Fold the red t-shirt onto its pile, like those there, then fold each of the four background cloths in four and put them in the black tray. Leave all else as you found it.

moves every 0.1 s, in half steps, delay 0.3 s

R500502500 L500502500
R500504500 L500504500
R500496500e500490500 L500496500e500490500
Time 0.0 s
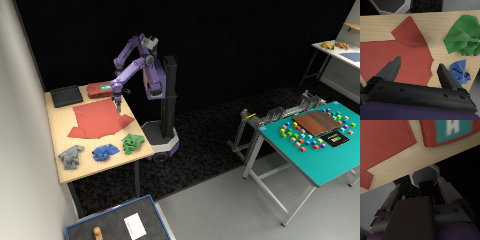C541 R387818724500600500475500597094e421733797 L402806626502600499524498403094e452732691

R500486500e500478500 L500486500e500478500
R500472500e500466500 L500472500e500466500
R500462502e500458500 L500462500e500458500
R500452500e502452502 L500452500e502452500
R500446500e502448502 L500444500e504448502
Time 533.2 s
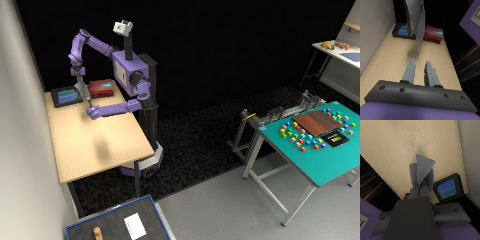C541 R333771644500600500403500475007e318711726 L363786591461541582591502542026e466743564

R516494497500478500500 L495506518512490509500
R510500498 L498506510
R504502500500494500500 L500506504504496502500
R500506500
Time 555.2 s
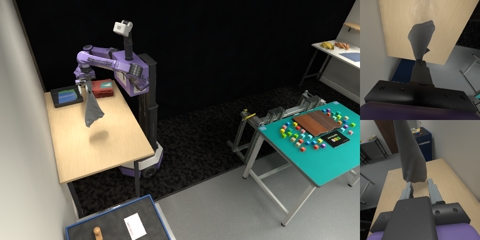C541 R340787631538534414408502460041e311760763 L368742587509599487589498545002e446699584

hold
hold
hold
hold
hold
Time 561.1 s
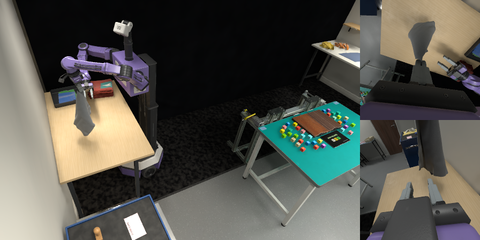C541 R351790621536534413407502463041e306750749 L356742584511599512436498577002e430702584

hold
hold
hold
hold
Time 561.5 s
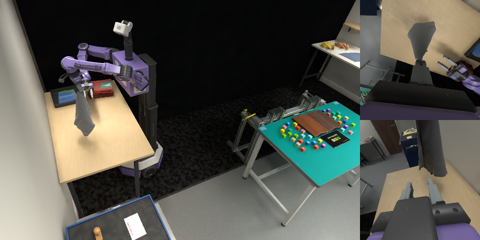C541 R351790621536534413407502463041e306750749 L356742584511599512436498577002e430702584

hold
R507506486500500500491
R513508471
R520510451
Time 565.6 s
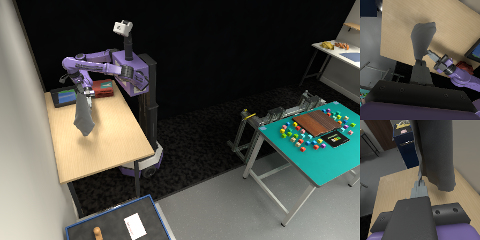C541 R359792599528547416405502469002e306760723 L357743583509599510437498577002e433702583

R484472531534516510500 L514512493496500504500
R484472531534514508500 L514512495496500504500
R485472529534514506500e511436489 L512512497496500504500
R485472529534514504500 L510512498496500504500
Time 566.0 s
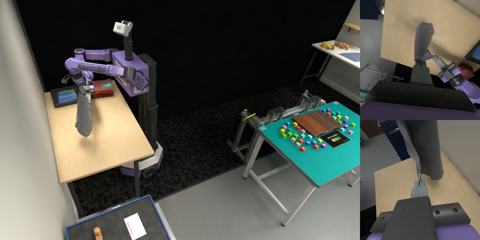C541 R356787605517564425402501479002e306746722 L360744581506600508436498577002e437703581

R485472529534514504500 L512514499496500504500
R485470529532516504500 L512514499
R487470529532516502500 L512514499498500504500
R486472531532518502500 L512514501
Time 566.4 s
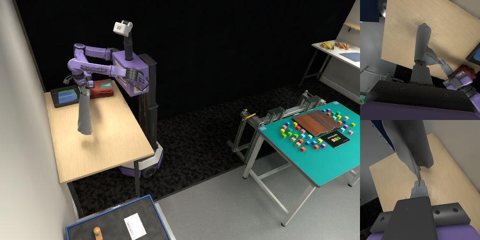C541 R353781610510578439401502487002e308735721 L362745581504600505437498577002e441703580

R486472531532518500500 L512514501498500504500
R486474531532520500500e523452487 L512516501
R488474531530522497500e523456487 L514516501496498504500
R490474532530522497500e525458487 L514516503
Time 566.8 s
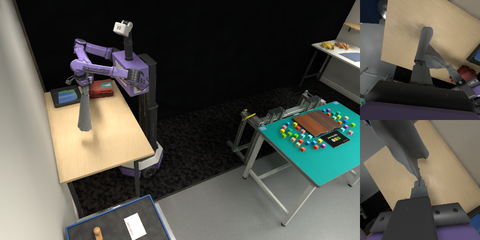C541 R350775616503589454400503498002e312725719 L364747580502600504437498577002e444705578

R488474531530524497500e527456487 L514516503
R486472531532526498500 L512516505498500502500
R486472531532528498500 L512516503
R486474531532528496500 L512516503496500502500
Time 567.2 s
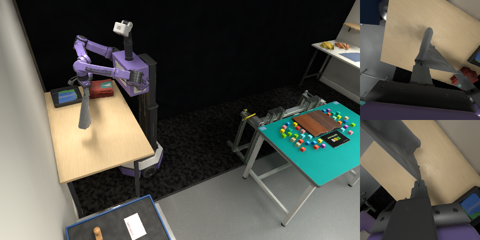C541 R348770622500596471401504512002e316717717 L367748581500600502436498577002e447706577

R487476529528528495500 L512516501
R487480527526526497500 L512514501
R487486525522522499500 L510514498496500500500
R489492521518518499500 L508512494
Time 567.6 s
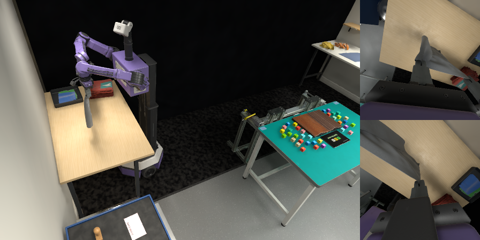C541 R346764627500599488404503528002e321710715 L368750582498600502436497577002e450707576

L506510492
R491504512
hold
L505508488
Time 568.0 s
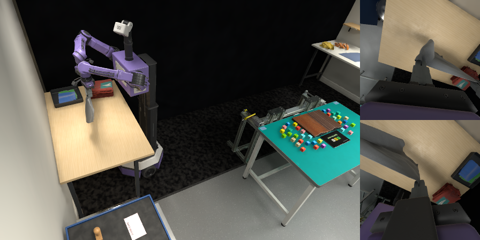C541 R346761629501600498407502538002e325706713 L369751583497600503437496577002e451708575

hold
hold
hold
hold
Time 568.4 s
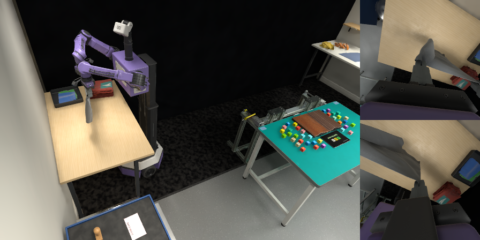C541 R346760630501600498408502538002e325706713 L369751584497600503437496577002e452708575

hold
hold
hold
hold
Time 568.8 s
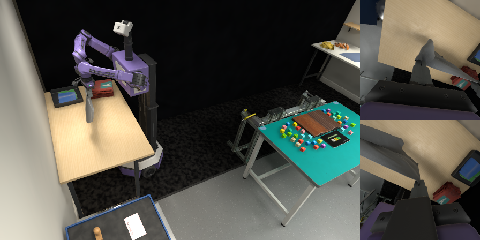C541 R346760630501600498408502538002e325706713 L369751584497600503437495577002e452708575

hold
hold
hold
hold
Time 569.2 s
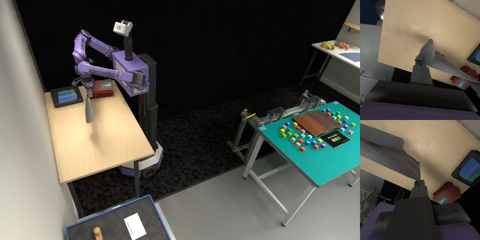C541 R346760630501600498408502538002e325706713 L369751584497600503437495577002e452708575

hold
hold
hold
L505508488494500498532
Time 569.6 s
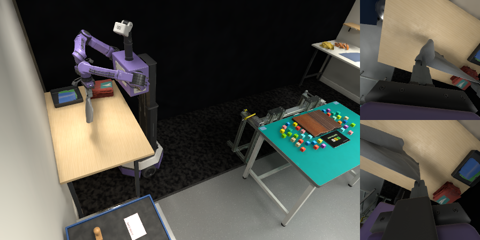C541 R346760630501600498408502538002e325706713 L369751584497600503437495577002e452708575

hold
hold
hold
hold
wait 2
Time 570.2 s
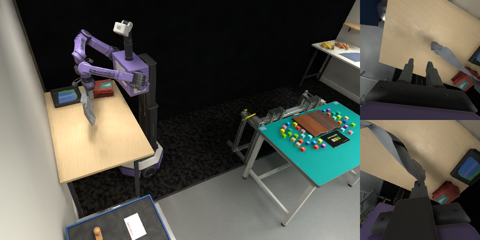C541 R345761631500600500408500539002e325706714 L370752582497600501437497577034e452708576

hold
R500506500502502500500 L500506498500504502500
R500506502 L502508496498510508500
R500504502504504498500 L504510492495518512500
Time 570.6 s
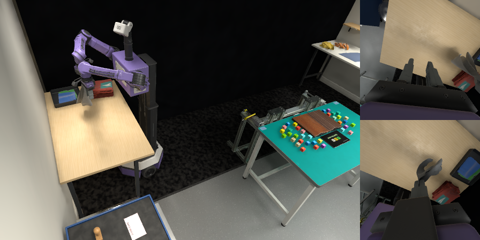C541 R345761631500600500408500539002e325706714 L370752582498600500437498577034e452708576

R500502502504506498500 L506512490495524516500
R502500504506508498500 L508514490493530520500
R502500504506510498500e502500496 L508516490493532522500
R502500506506510498500 L506520490493534524500
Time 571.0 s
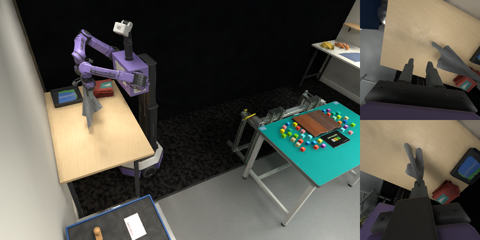C541 R344761631501600501409500541002e325705713 L370752581493600499442496582034e455710574

R500502506506510498500 L506522490493534524500
R500502506504510498500 L504522492493532522500
R500502504504510496500 L504520494493532522500
R500500504504510496500 L504520496493530522500
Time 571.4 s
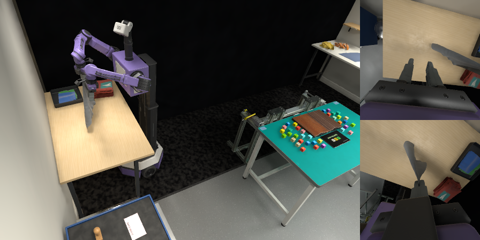C541 R345760632502600504411500546002e326705713 L372755579479598498460493592034e464717572

R500500504506510496500 L504522496493530522500
R500500504506510498500 L504524498493528520500
R502500504506510498500 L504524496493528520500
R500500504504510498500 L504526498493526518500
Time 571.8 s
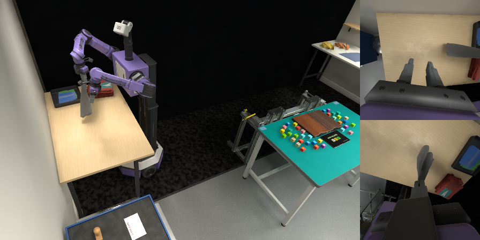C541 R345759633505600507414500551002e327704712 L373758578466594499480493598034e471726570

R500500504504512496500 L502526498495526518500
R500502504504512496500 L500526500495526516500
R502502504504512496500 L500526500497526516500
R502502506504510498500 L502526500497524516500
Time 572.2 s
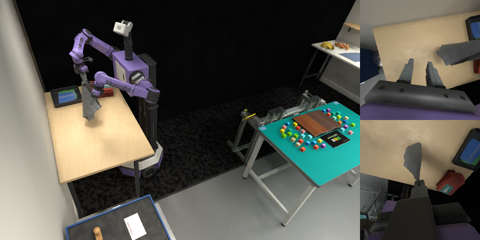C541 R345758633506599510417500556002e328703712 L373761577455589502497496600034e477735569

R502502506504510498500 L504526500497524514500
R502502506504512498500 L504528500499522514500
R500502504504512496500 L504528500499522514500
R500502504504512496500 L502530502501522514500
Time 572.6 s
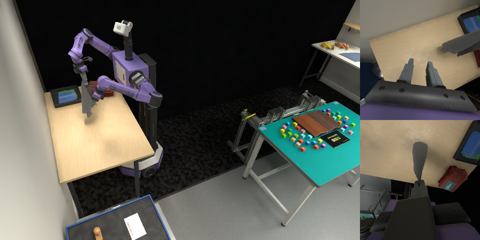C541 R345757634509599512421500562002e329702712 L373765576447585508513499599034e481743570

R500502504504512496500 L502532504501524512500
R502502506504512496500 L502532506503522512500
R502502506504512496500 L500532508503522514500
R502502506502514496500 L499532512505522516500
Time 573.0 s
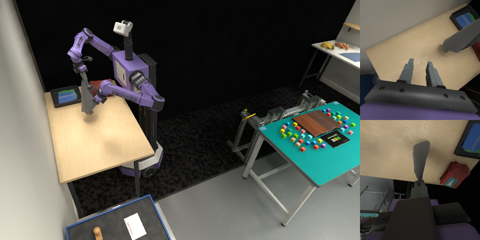C541 R345757635512598514426500567002e330701712 L374769576442580516527500596034e485750571

R500502504502514498500 L499534514507522516500
R500502504502514496500 L499536518509520516500
R502504504504512496500e498502502 L497538520509520516500
R502504504504514496500 L497540522511522519500
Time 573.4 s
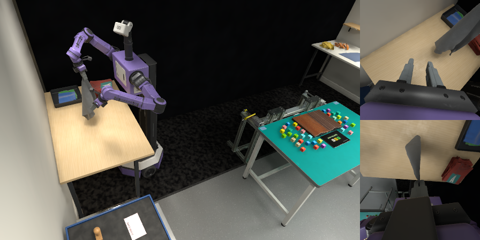C541 R345756636515598514431500573002e330701713 L374774578438574526540501592034e487756573

R502504504504514496500 L497538524511522519500
R500502504502514496500 L495540526513520519500
R502502504502514496500 L495540528513520521500
R502502504502514496500 L495542528515520521500
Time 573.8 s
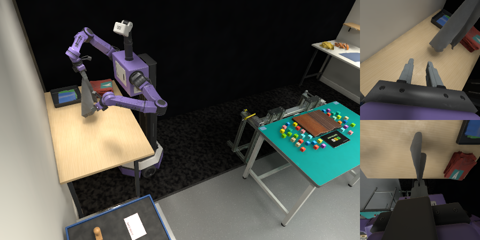C541 R346755636518597515437500578002e330701713 L373780581435566539551500586034e489761575

R502504504504514496500 L495542530517522521500
R502504502504514496500 L494544532519524523500
R502504502504514496500 L494546532519522523500
R502502502502514496500 L494542532517520523500
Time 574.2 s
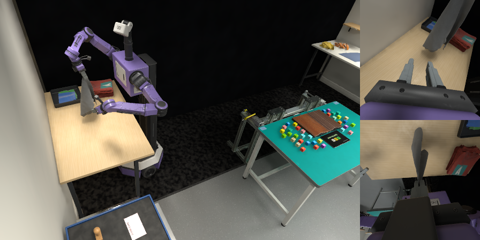C541 R346755637522596515444500583002e331700714 L372787586434554552562500579034e490763575

R502502502502512496500 L495538528515518519500e473452477
R502502502500510496500 L497532520513514517500e465426470
R500504502500508498500 L497526512509510512500e461420470
L496520506506506508500e471446481
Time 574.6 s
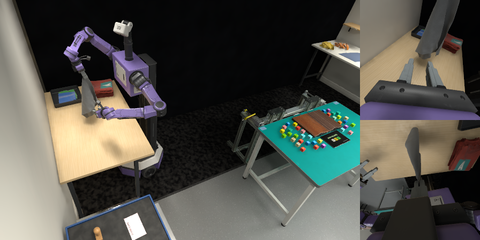C541 R346754637526596515451499587002e331700714 L371794591436538566572501570034e487760573

Le483474489
hold
hold
hold
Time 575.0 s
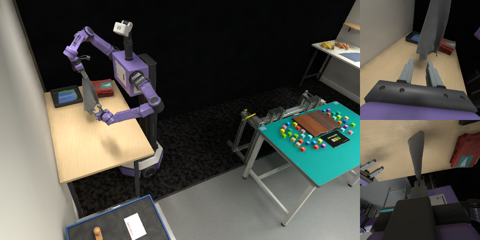C541 R346754637527595514455500589002e331700715 L370797594438530572576502565034e481749569

hold
hold
hold
hold
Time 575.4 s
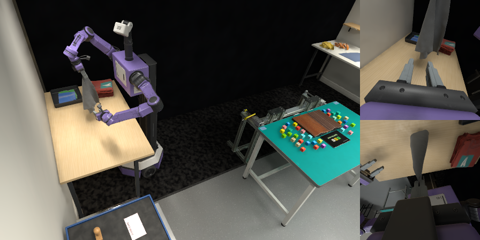C541 R346754637527595514455500589002e331699715 L370797594438530572576502565034e481749569

hold
hold
hold
hold
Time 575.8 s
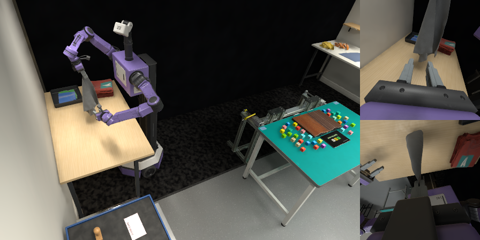C541 R346754637527595514455500589002e331699715 L370797594438530572576502565034e481749569

hold
hold
hold
hold
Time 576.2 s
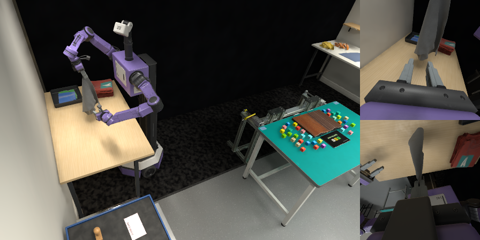C541 R346754637527595514455500589002e331699715 L370797594438530572576502565034e481749569

hold
hold
hold
hold
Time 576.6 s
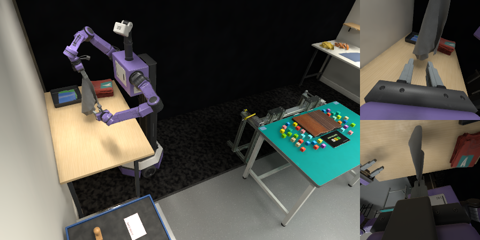C541 R346754637527595514455500589002e331699715 L370797594438530572576502565034e481749569

hold
hold
hold
hold
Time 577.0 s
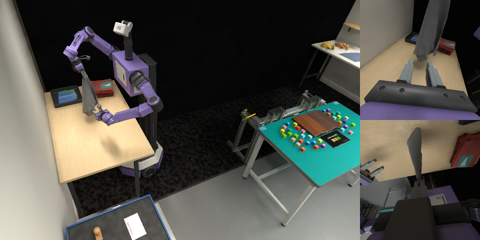C541 R346754637527595514455500589002e331699715 L370797594438530572576502565034e481749569

hold
hold
hold
hold
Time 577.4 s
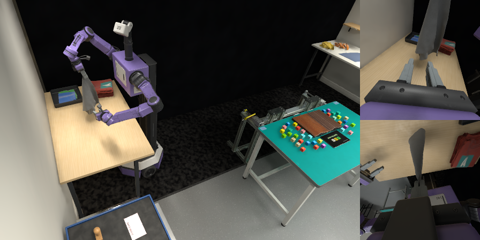C541 R346754637527595514455500589002e331699715 L370797594438530572576502565034e481749569

hold
hold
hold
hold
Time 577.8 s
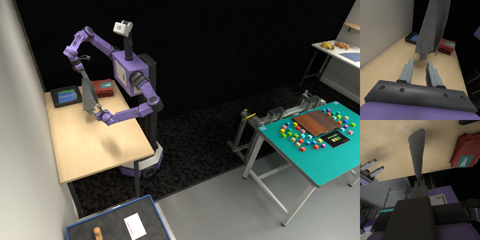C541 R346754637527595514455500589002e331699715 L370797594438530572576502565034e481749569

hold
hold
hold
hold
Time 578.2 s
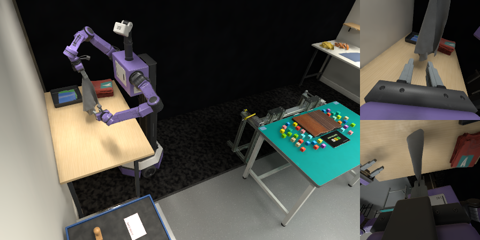C541 R346754637527595514455500589002e331699715 L370797594438530572576502565034e481749569

hold
hold
hold
hold
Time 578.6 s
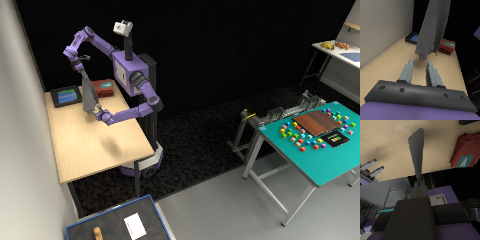C541 R346754637527595514455500589002e331699715 L370797594438530572576502565034e481749569

hold
hold
hold
hold
